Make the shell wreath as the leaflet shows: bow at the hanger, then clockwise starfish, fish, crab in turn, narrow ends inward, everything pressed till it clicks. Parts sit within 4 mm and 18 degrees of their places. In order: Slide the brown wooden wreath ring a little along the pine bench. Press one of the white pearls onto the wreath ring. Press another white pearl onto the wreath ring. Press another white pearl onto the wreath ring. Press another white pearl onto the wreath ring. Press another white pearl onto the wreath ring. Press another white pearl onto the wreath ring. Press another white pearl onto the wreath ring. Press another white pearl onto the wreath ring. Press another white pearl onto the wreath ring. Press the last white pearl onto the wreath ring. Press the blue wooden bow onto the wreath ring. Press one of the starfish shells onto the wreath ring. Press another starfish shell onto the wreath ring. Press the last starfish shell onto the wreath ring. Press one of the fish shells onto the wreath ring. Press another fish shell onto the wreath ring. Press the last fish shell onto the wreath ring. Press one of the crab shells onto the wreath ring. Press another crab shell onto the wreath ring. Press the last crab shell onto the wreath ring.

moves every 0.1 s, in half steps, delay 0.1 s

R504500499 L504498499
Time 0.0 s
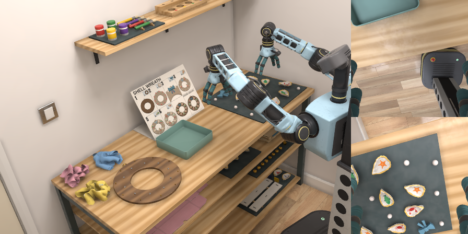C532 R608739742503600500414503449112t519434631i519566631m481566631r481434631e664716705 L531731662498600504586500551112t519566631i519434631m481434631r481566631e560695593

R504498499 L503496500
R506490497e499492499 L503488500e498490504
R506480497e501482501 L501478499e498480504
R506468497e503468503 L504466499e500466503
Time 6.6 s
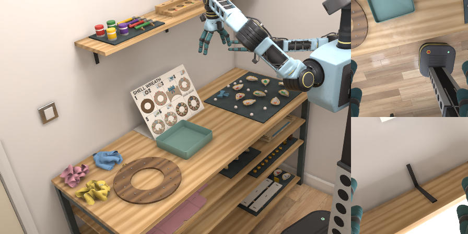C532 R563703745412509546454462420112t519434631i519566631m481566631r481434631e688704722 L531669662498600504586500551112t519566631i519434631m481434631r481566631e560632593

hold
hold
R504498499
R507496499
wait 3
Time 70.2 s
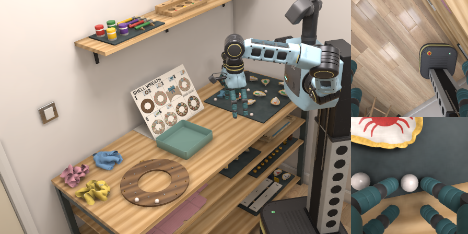C532 R560804833496599512414503449022t518481631i519519631m481520631r481481631e608724771 L538681555496600500493500600112t519566631i519434631m481434631r481566631e612645549

Rt500505500i500496500m500496500r500505500
Rt500505500i500496500m500496500r500505500
Rt501500500i500501500m500496500r500505500
Rt500499500m500496501r500505500
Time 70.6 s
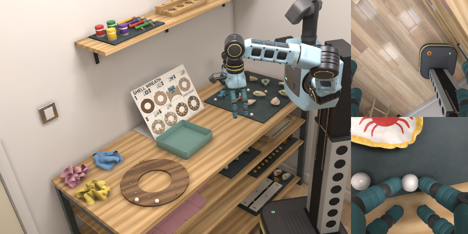C532 R560804833496599512414503449016t518485632i519517631m481515631r481486631e608724771 L538681555496600500493500600112t519566631i519434631m481434631r481566631e612645549

Rm500496500r500505500
Ri500499500m500496500r500505500
Rm500495500r500505500
Rm500495500r500505500
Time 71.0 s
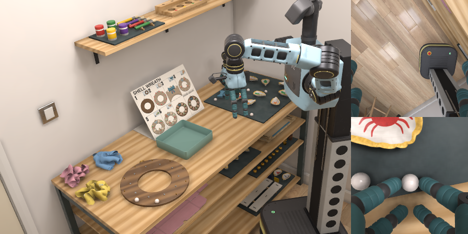C532 R560804832496599512414503449018t518484631i519518631m481511631r481492631e608724771 L538681555496600500493500600112t519566631i519434631m481434631r481566631e612645549

R503494500m500495500r500504500
R503478500m500495500
R503456497t500504499i500496499m500497499r500503499
R499430489502492501500
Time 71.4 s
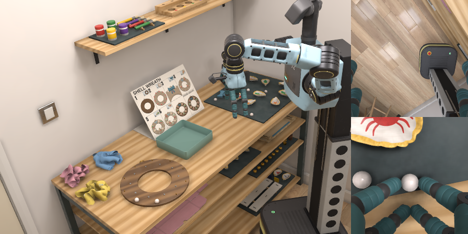C532 R560802833496599512414503449017t518484631i519517631m481507632r481494632e610722772 L538681555496600500493500600112t519566631i519434631m481434631r481566631e612645549

R491412472500484500500i500495499
R474412443499476502500
R456424415499472502500
R445446393500470500500
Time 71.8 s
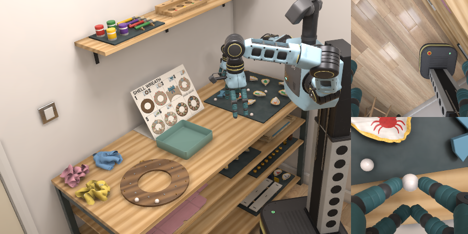C532 R556788826494599512421503439015t518485631i519517632m481508631r481494631e619716775 L538681555496600500493500600112t519566631i519434631m481434631r481566631e612645549

R439466381498468499500
R436482376498468499500
R436492376497468500500
R436496376499468502500e472478506
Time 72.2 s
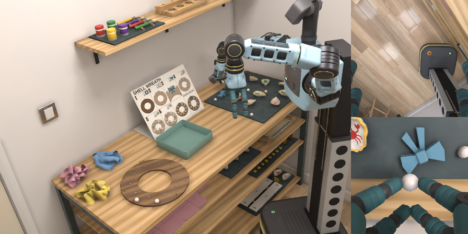C532 R545784806493599511433504426015t518485631i519517632m481508631r481494631e619715775 L538681555496600500493500600112t519566631i519434631m481434631r481566631e612645549

R438496380497468500500
R443496389497470500500
R449496402496474502500
R454498411497476503500e456478500
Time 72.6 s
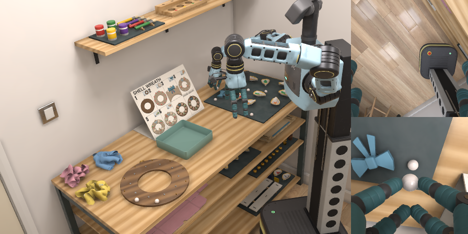C532 R535784789492599510445504416015t518485631i519516632m481508631r481494631e614710776 L538681555496600500493500600112t519566631i519434631m481434631r481566631e612645549

R450498406499476502500e459534487
R443498392499472502500
R433498379499468502500
R428496372499466502500
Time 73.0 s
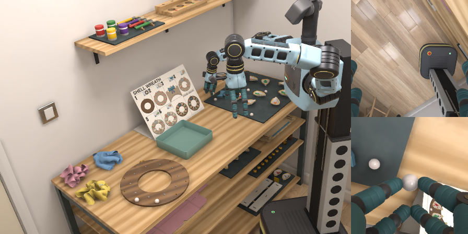C532 R525784770490599508461503408015t518485631i519516632m481508631r481494631e605717773 L538681555496600500493500600112t519566631i519434631m481434631r481566631e612645549

R428496372499468502500
R432498375499468502500
R433500376499468502500
R435500377499468502500
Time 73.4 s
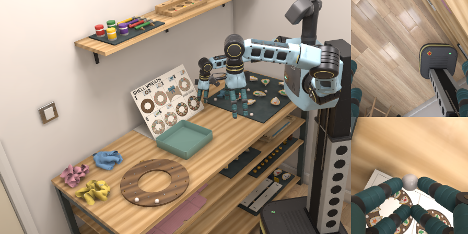C532 R512784749489599505479502402015t518485631i519516632m481508631r481494631e593728764 L538681555496600500493500600112t519566631i519434631m481434631r481566631e612645549

R433500379499468502500
R434502382500468503500
R436502386500468503500
R442502391500468503500
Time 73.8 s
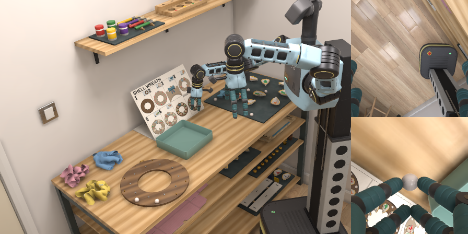C532 R500785729488599503498502400015t518485631i519516632m481508631r481494631e580733751 L538681555496600500493500600112t519566631i519434631m481434631r481566631e613645549

R452506407499472502500
R466512428499478502500
R480512455499486502500
hold
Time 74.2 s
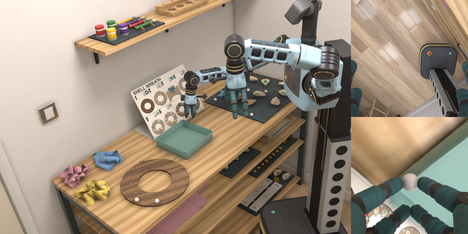C532 R493786715488599500512502401015t518485631i519516632m481508631r481494631e572734741 L538681554496600500493500600112t519566631i519434631m481434631r481566631e613645549

hold
hold
hold
hold
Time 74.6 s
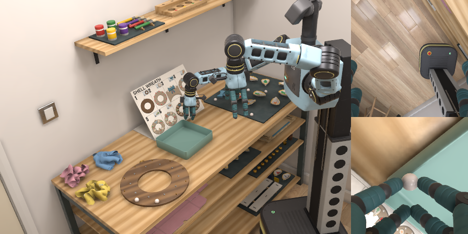C532 R492787715487599500513502401015t518485631i519516632m481508631r481494631e572734740 L538681555496600500493500600112t519566631i519434631m481434631r481566631e613645549

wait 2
R503498503
hold
R503500503
R503500503
hold
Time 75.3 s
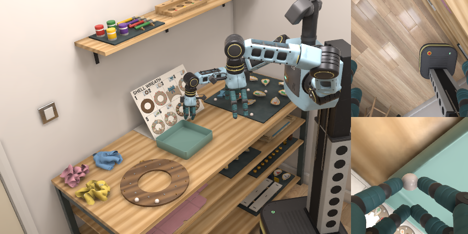C532 R493787715487599500513502401015t518485631i519516632m481508631r481494631e572734741 L538681555496600500493500600112t519566631i519434631m481434631r481566631e613645549

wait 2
B502501500
B506505500
B513511500
B520518499
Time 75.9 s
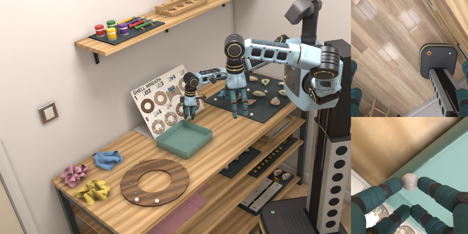C532 R492787714487599500513502401015t518485631i519516631m481508631r481494631e569734738 L537681554496600500493500600112t519566631i519434631m481434631r481566631e610645547

B527524499
B533529499
B538534500
B543538499
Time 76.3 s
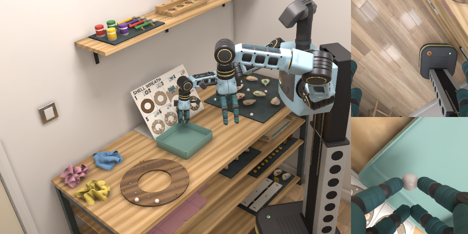C532 R480787703487599500512502401015t518485631i519516632m481508631r481494631e558734725 L525681542496600500493500600112t519566631i519434631m481434631r481566631e598645534

B547541499
B551544499
B553546499
B554547498
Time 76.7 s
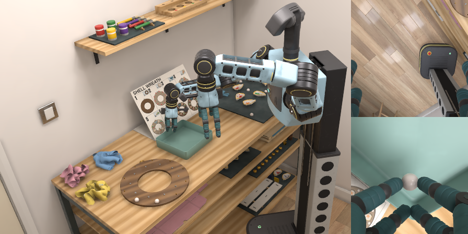C532 R462787684487599500512502401015t518485631i519516631m481508631r481494631e539734706 L507681523496600500493500600112t519566631i519434631m481434631r481566631e578645514

B554548499
B554548499
B553546499
B551543499
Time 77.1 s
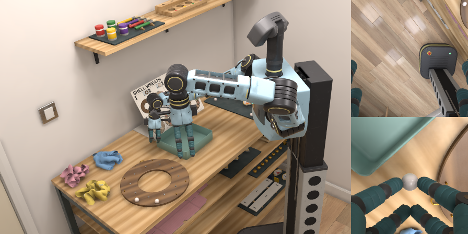C532 R444787665487599500512502401015t518485631i519516631m481508631r481494631e524734690 L488681504496600500493500600112t519566631i519434631m481434631r481566631e563645498

B547541499
B543537499
B538533499
B532528499
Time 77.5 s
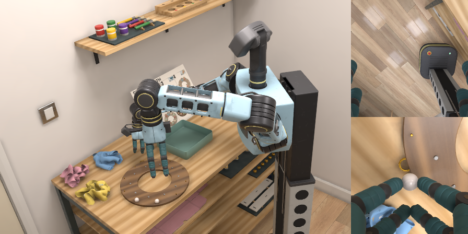C532 R424787644487599501512502401015t518485631i519516631m481508631r481494631e502734667 L467681483496600500494500600112t519566631i519434631m481434631r481566631e541645475

B526523499
B519517499
B512511500
B506505500
